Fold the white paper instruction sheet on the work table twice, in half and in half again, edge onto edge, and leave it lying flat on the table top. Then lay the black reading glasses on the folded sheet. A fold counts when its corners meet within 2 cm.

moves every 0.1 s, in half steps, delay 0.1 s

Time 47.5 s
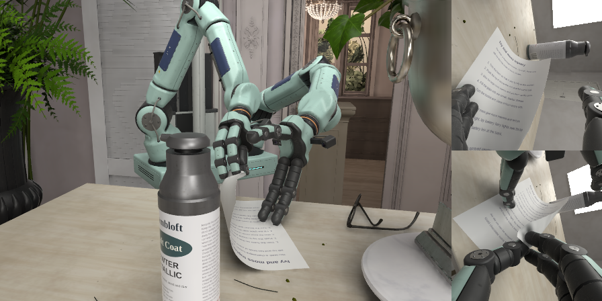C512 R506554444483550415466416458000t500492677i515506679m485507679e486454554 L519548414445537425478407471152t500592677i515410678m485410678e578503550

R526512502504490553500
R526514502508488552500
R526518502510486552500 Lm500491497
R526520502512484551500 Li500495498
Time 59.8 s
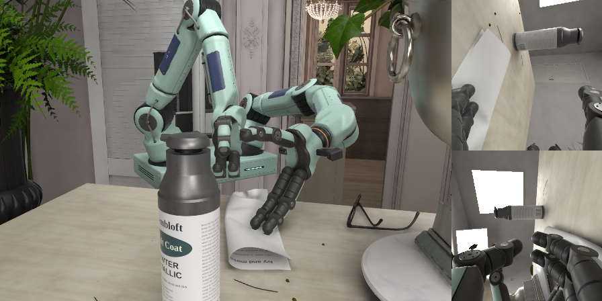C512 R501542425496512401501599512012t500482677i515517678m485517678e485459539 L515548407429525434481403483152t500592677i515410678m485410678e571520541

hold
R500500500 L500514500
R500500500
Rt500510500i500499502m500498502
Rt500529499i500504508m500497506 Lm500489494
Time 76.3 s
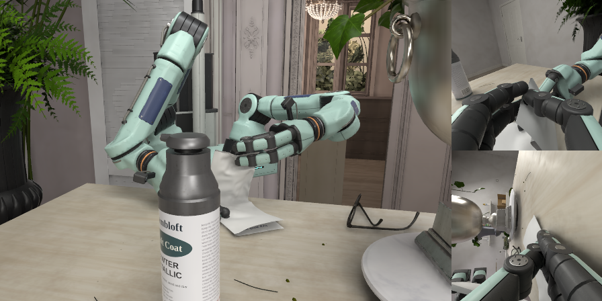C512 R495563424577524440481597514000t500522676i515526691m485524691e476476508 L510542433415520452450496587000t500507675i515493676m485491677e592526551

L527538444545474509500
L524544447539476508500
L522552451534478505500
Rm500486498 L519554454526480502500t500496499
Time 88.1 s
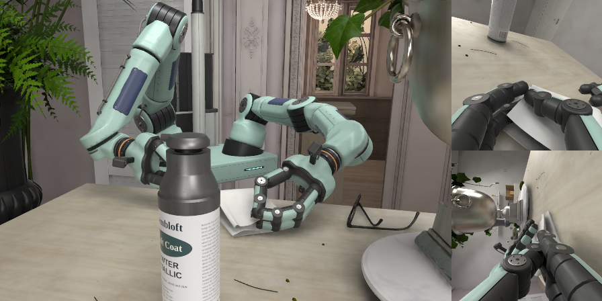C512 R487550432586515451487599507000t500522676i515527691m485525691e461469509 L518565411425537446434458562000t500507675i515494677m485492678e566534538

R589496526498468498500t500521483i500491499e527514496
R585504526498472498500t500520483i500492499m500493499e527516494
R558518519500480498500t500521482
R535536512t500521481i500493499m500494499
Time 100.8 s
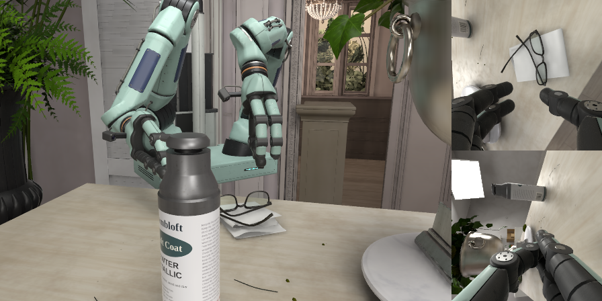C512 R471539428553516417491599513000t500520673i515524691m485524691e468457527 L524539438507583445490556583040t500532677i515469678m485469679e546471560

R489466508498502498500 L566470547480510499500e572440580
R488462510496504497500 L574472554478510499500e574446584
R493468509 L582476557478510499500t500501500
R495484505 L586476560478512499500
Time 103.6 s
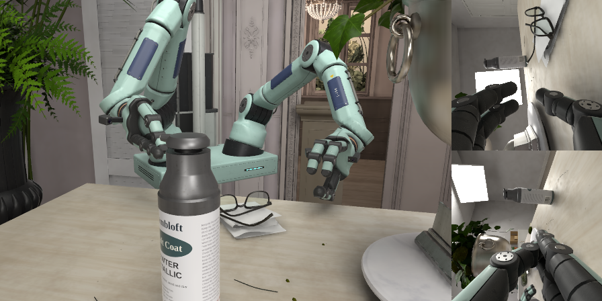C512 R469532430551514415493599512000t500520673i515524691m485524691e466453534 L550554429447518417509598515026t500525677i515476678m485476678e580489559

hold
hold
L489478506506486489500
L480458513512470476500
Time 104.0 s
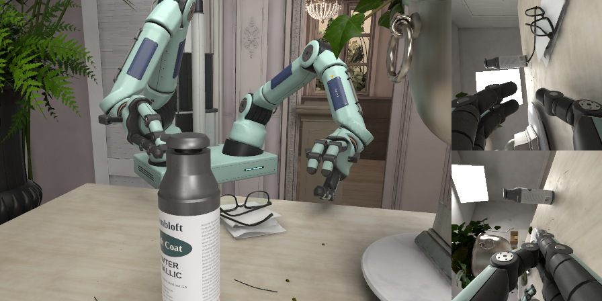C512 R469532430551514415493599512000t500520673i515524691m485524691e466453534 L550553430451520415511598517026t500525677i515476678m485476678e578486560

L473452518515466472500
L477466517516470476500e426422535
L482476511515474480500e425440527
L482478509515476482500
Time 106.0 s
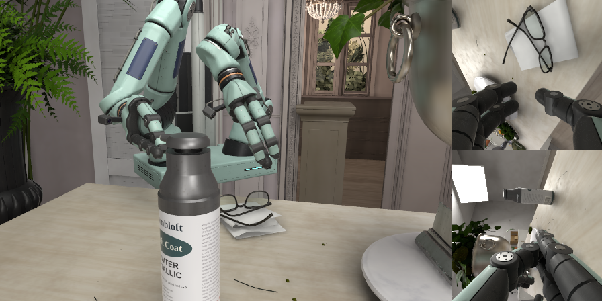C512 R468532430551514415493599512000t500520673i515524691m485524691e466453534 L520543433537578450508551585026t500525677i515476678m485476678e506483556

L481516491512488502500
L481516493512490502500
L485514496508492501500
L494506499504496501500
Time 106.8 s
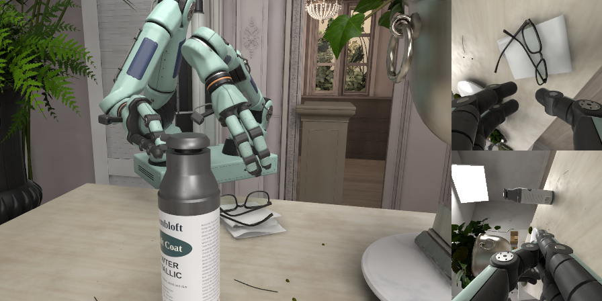C512 R469532430551514415493599512000t500520673i515524691m485524691e466453533 L516548432539583459500544590026t500525677i515476678m485476678e506497547

L500558502
L500546502
L500538502
L500534500
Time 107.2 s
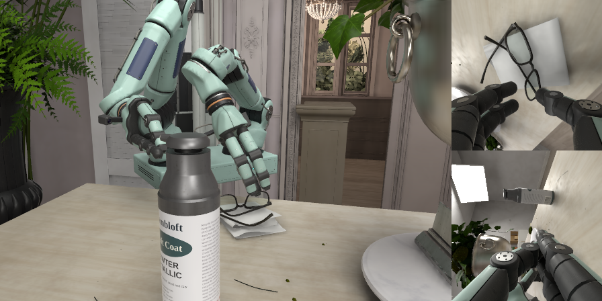C512 R469532430551514415493599512000t500520673i515524691m485524691e466453533 L516559432539583460500544590026t500525677i515476678m485476678e504497548

L500520500
hold
L500498500
hold
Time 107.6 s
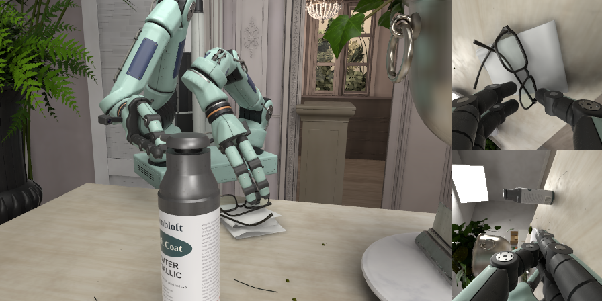C512 R469532430551514415493599512000t500520673i515524691m485524691e466453533 L516562432539583459500544590026t500525677i515476678m485476678e503497548

Lt500497500m500502500
Lt500494500i500504501m500505500
hold
Lt500494500i500504500m500505500
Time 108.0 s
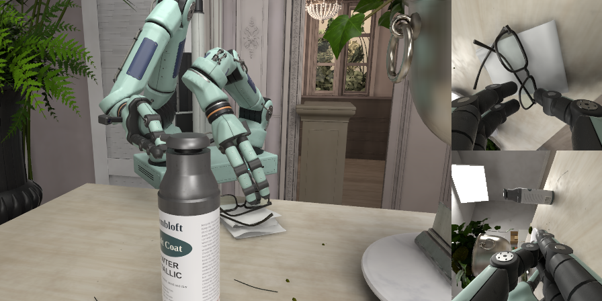C512 R469532430551514415493599512000t500520673i515524691m485524691e466453533 L516562432539583459500544590018t500520677i515479678m485480678e503498548

Lt500494500i500506500m500505500
Lt500494500i500506500m500505500
Lt500494500i500505500m500505500
Lt500494500i500506500m500505500
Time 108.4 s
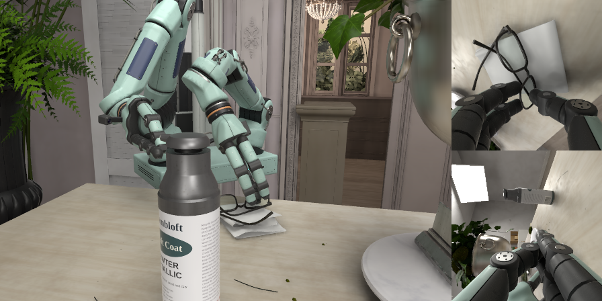C512 R469532430551514415493599512000t500520673i515524691m485524691e466453533 L516562432539583459500544590006t500513677i515485678m485485678e503498548

Lt500500499i500506500m500501500
Li500506499
Lt500496498i500501499m500503499
Lt500492498i500502498m500505498
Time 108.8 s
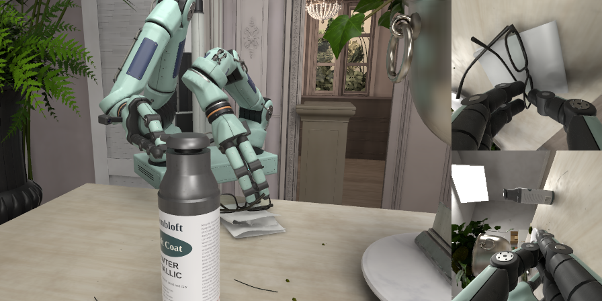C512 R469532430551514415493599512000t500520673i515524691m485524691e466453533 L516562432539583459500544590002t500513676i515490678m485486678e503498548

Lt500491498i500503498m500506498
Li500505498
Lt500494498
hold
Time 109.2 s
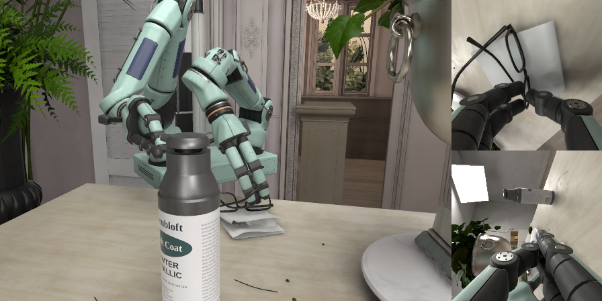C512 R469532430551514415493599512000t500520673i515524691m485524691e466453533 L516562432539583459500544590000t500510677i515489678m485487678e503498548

hold
L500474500496506499500
L506448501492514497500
L520442503490526496500
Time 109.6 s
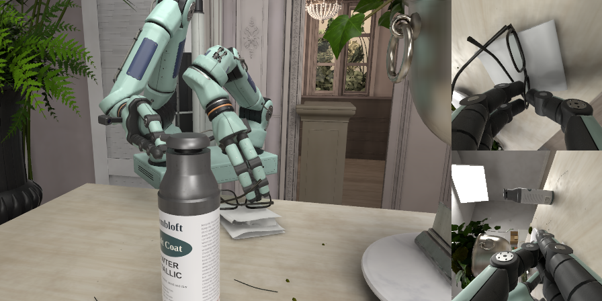C512 R469532430551514415493599512000t500520673i515524691m485524691e466453533 L517557432538581455505546588000t500510677i515489678m485487678e504492551

L538458502492536499500
L557472499494548501500
L571480499494556499500
R517504497 L571486499494556501500
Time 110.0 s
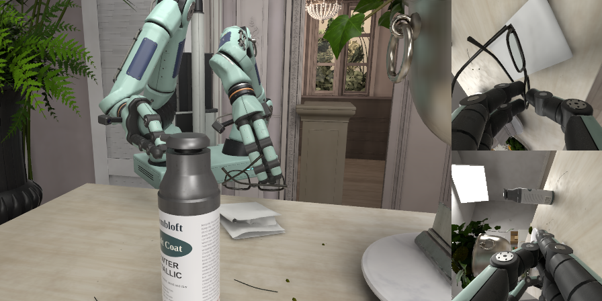C512 R469532430551514415493599512000t500520673i515524691m485524691e466453533 L529550432519578440538551577000t500510677i515489678m485487678e518475559

R540512490502500502500 L561490497494552501500
R557518485504498503500 L557494495494548501500e618482512
R559518485504498503500 L553498496496544501500e610498507
R553516486504500503500 L549502496495540503500e611512501
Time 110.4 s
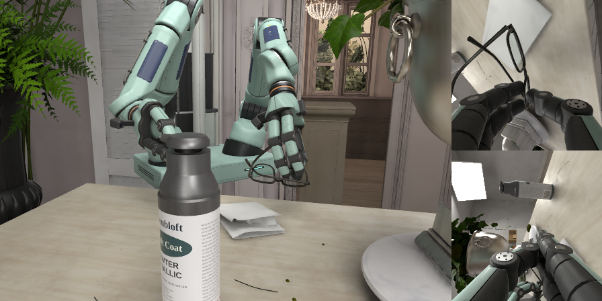C512 R479535427552516416491599513000t500520673i515524691m485524691e473456533 L539549431500576435559553561000t500510677i515489678m485487678e543470561

R553516486 L546504491495540503500e608524497
R553516486504498501500 L546506491495540503500e608536495
R551518486 L546506491495540503500
R553518486504500503500 L548508491495542503500
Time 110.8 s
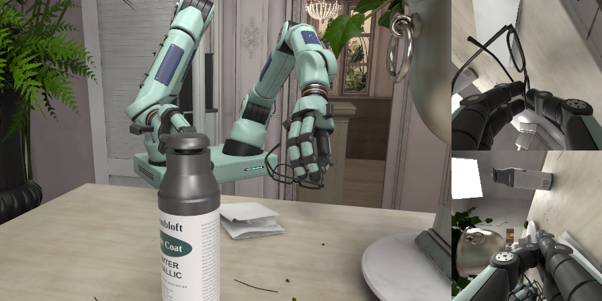C512 R490539424553518417491598516000t500520673i515524691m485524691e481459533 L547550429480573435573556540000t500510677i515489678m485487678e565476561

R557516485 L548508489495544503500
R565520484504498503500 L538506492497532504500
R574528481504498503500e556536505 L519504497499516504500
R573538483504498503500
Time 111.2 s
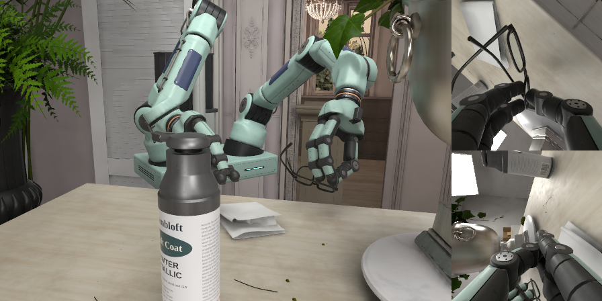C512 R506545420553522418488598518000t500520673i515524691m485524691e491465534 L554551428464572440579557522000t500510677i515489678m485487678e577487558

R564546490504500503500 L500500500500500502500
R550550494
R541552498502500500500 L500500500
R526548500
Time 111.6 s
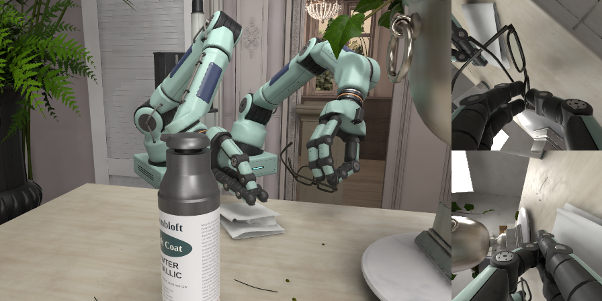C512 R516555419553524419487597520000t500520673i515524691m485524691e501474533 L554551428464571440579558522000t500510677i515489678m485487678e578488558

R514538500
R506532501
R502528500t500525480i500495499m500495499 Lt500493497i500504499
R502522500t500526481i500494499m500494499
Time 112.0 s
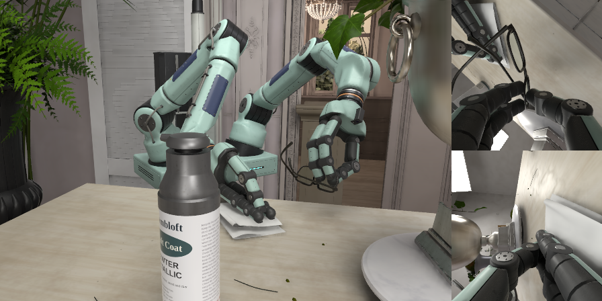C512 R518561419553524419487597520000t500520674i515524691m485524691e504479530 L554551428464571440578558522000t500510677i515489678m485487678e578488558

Rt500526481i500493499m500493499
Rt500527481i500491499m500492499
R500504500502500502500t500524483i500489498m500489498
Rt500524483i500487498m500487498
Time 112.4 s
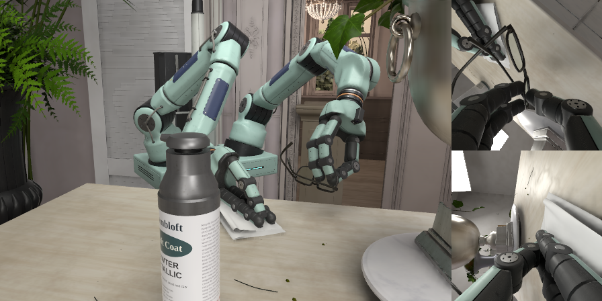C512 R518562419553524419487597520000t500522675i515524691m485525691e504480530 L554551428464571440578558522000t500510677i515488678m485487678e578488558

Rt500526482i500486498m500485498
R498502500t500525482i500484497m500483497
R498506500t500526481i500482496m500482496
R498510500t500524483i500480495m500480495
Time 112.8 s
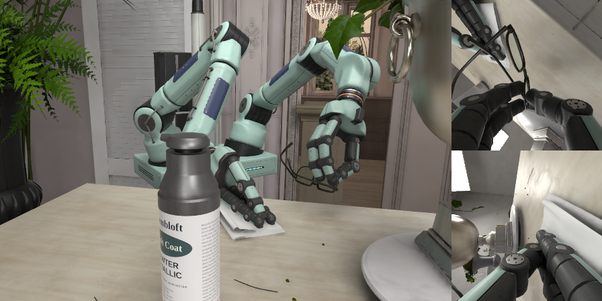C512 R518563419553524419486597520000t500523675i515524691m485526691e505480530 L554551428464571440578558522000t500510677i515488678m485487678e578488558

R500510498t500525483i500479494m500478494
R501508494i500474492m500478494
R502508490t500521485i500473492m500479493
R500510486t500520486i500470491m500478493
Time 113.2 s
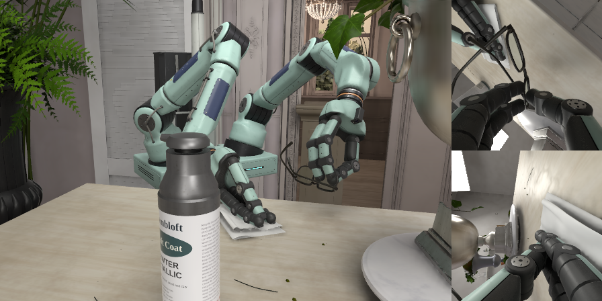C512 R518563418553525419486597520000t500525675i515522690m485522690e505480529 L554550428464571440578558522000t500510677i515488678m485487678e578488558

R501510484t500521485i500469490m500477493
R501510484t500520486i500467490m500475493
R500510488t500522485i500466489m500474493
Rt500520486i500465489m500473493
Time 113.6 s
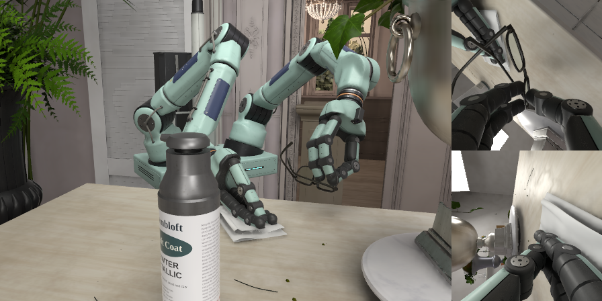C512 R518563415553525419486597521000t500525675i515521690m485521689e504481528 L554551428464571440578558522000t500510677i515488678m485487678e578488558

Rt500522485i500464489m500473492
R500508498498500500500t500520487i500463489m500472492
Rt500521485m500471492
Rt500520486i500464489m500470492
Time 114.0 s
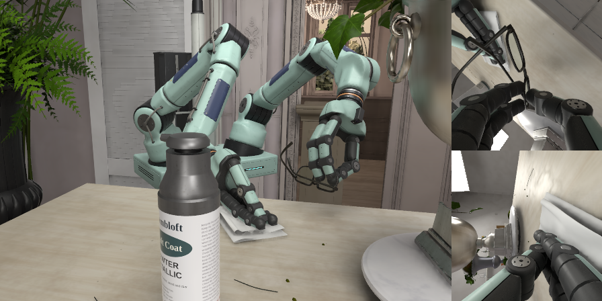C512 R518563415553525419487597521000t500524675i515521690m485520690e504481528 L554551428464571440578558522000t500510677i515488678m485487678e578488558

R500500498t500522485i500463489m500470492 L521504493502492498500
R500486498t500522485i500462488m500469491 L555510486505482497500
R500468498t500523484i500461487 L576512482507476495500
R500450500t500522485i500477494m500482496 L580512480509472495500
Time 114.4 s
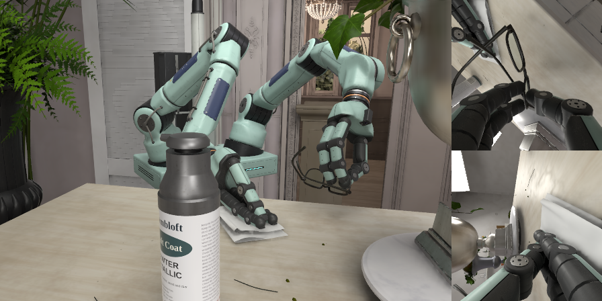C512 R518560415553524419486597520000t500523675i515520690m485521690e504479529 L564552426472574439577556532000t500510677i515488678m485487678e576489556

R491448494500498500500t500523484i500489498m500492499 L570518483507476495500
R478460482502494502500t500521486i500493499m500495499 L555528486505484495500
R465476468504488503500t500522485i500488498m500493499 L540538490503490496500
R450490458506482503500t500519487i500487498 L524542492
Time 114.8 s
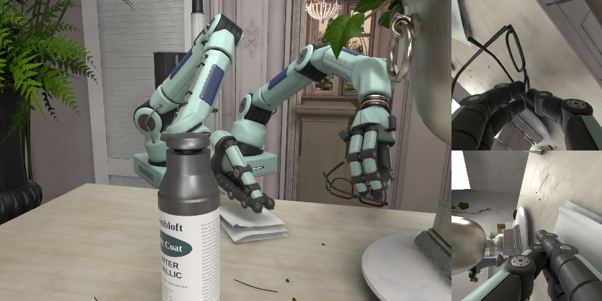C512 R514552412556526422484597521000t500526674i515526691m485526691e497474528 L577558423482577439573552544000t500510677i515488678m485487678e575495552

R440498454505480505500t500519485i500487499m500491499 L513542496
R440500454507478505500t500517486m500491499 L506534499
R442500455507478505500t500518485i500488499m500491499 L502522500
R439500452505480505500t500521482i500493499m500492499
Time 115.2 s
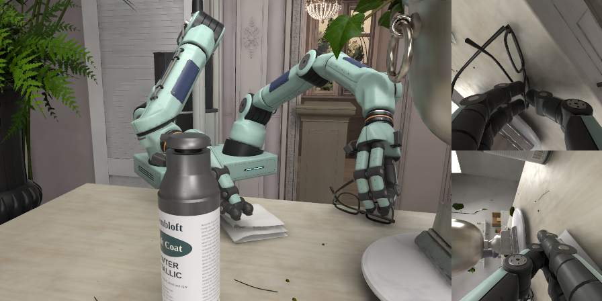C512 R502552402566532432478595523000t500525674i515527692m485526691e483475514 L579564422483577438573552544000t500509677i515488678m485488678e577497552

R455500465503486505500t500522481i500491499m500494500
R478500484t500521481
R498498498502498500500t500521480i500491499
Rt500523478m500491499
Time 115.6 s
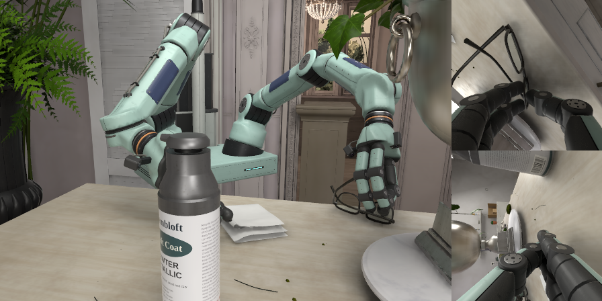C512 R497552398570534438475594523000t500523674i515526692m485526691e477477508 L579565422483577438573552544000t500509676i515488678m485488678e577498552

R500502498500500500500t500522479m500490499
Rt500523478i500493499m500490499
Ri500494499 Lm500503499
L496506499t500497499i500502499m500502500
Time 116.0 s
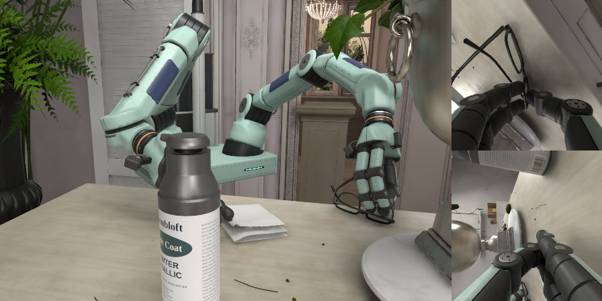C512 R497552397570534437474594523000t500522674i515525691m485524691e477477508 L579565422483577438573552544000t500509676i515488678m485488678e577497552

Rt500522480 L492506497t500501500i500500501m500501500
R500500500t500524478 Li500499500m500499500
Rt500522480 Lt500501500
Rt500522481 Lt500501499i500499499m500499499
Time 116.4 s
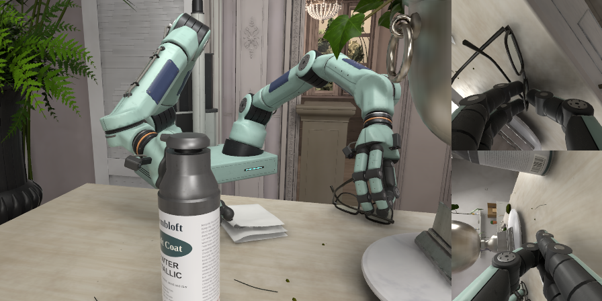C512 R497552397570534437475594523000t500521674i515524691m485524691e477477508 L578565422483577438573552544002t500511677i515486679m485486678e576498551

Rt500522480 Lt500502500i500498500m500498500
Rt500522481 Lt500506500i500495500m500495500
Rt500522480 Lt500510500i500490500m500492500
Rt500522481 L500492500t500512500i500490500m500490500
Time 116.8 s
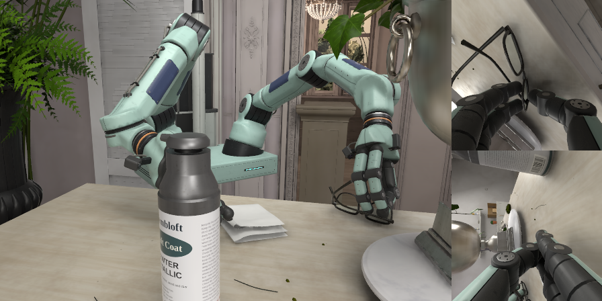C512 R497552397570534437475594523000t500521674i515524691m485523691e477477508 L578565422483577439573552544016t500518676i515480678m485480678e576498551

Rt500522480 L500470500i500494500
Rt500522481m500493499 L500448500t500505500m500496500
Rt500523480 L498440500m500499500
Rt500522481 L494444501500502500500m500501500
